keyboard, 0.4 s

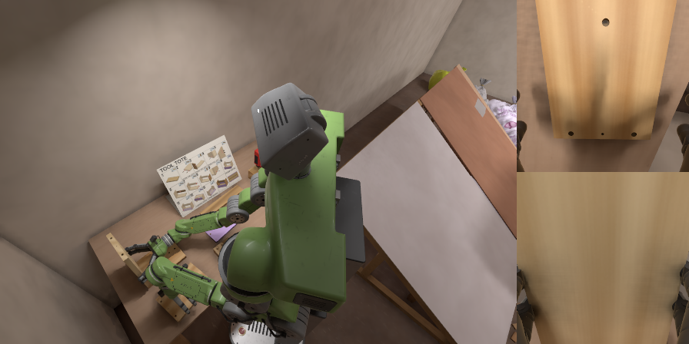R -492 1040 399, -70 3 -71, -71 0 70, 126, tips 18 -76 144, 18 76 144, -18 76 145, -18 -76 145. L -304 1104 311, 1 100 0, 81 -1 -59, 126, tips 18 87 139, 18 -87 138, -18 -87 138, -18 87 139. Base. Camera 1158, 3 74 68, 100 -3 0

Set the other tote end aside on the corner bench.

R> x5 L> f34
